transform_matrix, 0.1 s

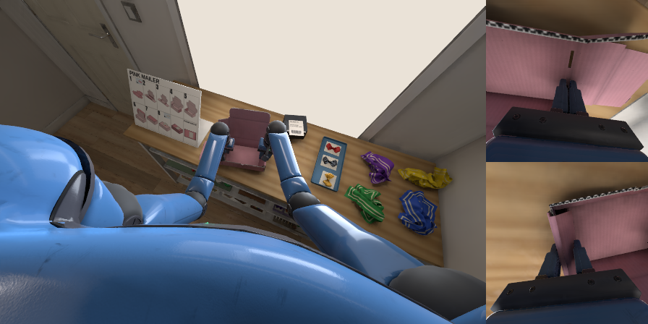R 552 18 38, -1 11 -99, -6 99 11, 28. L 553 219 17, 19 1 -98, -3 100 0, 7. Camera 90 15 824, 46 11 -88, 24 -97 0
right matrix: -0.998 -0.064 -0.005 0.552 -0.064 0.992 0.112 0.018 -0.002 0.112 -0.994 0.038; gripper: 0.028
left matrix: -0.981 -0.031 0.190 0.553 -0.030 1.000 0.010 0.219 -0.190 0.004 -0.982 0.017; gripper: 0.007

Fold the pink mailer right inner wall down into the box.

right matrix: -0.998 -0.062 -0.009 0.554 -0.062 0.994 0.092 0.018 0.003 0.093 -0.996 0.028; gripper: 0.025
left matrix: -0.982 -0.031 0.187 0.552 -0.030 1.000 0.006 0.219 -0.187 0.000 -0.982 0.010
